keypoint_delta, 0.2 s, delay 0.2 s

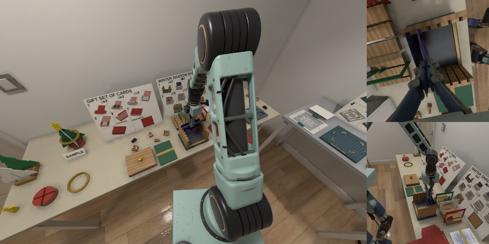R 54 612 504, -1 100 0, 43 0 -90, 1. Base. Camera 737, 0 76 65, 100 0 0

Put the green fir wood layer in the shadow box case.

R500486500493501514506500487 B500500500
